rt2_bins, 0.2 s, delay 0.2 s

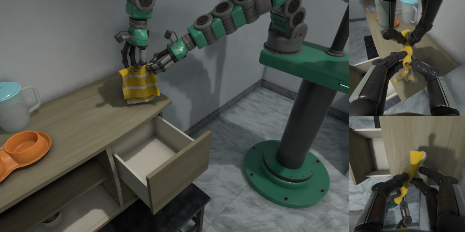R 804 -434 969, 18 -6 -98, -2 -100 6, 7, tips 0 -4 143, 12 32 146, -12 9 148. L 752 -410 961, 74 -46 -48, -51 -86 3, 0, tips 0 8 146, 12 -7 147, -12 -7 147. Camera 1279 233 1407, -55 -55 -64, -70 72 -2

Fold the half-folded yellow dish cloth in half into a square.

0 128 128 128 128 128 128 255 128 128 128 128 128 128 128 128 128 128 128 128 128 128 128 255 128 128 128 128 128 128 128 128 128
